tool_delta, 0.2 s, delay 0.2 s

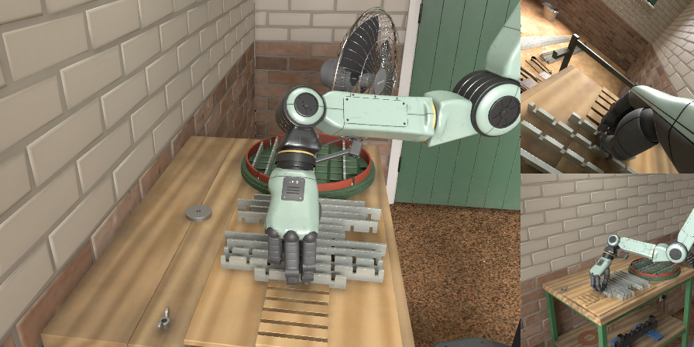R 63 485 625, 0 100 0, -16 0 -99, 0, tips 20 49 147, 30 67 149, 9 68 149, -14 49 74. Base. Camera 514, 0 44 90, 100 1 0

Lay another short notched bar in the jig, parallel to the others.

R500498500t502515495i498491497m499493496r500501495 B500500500
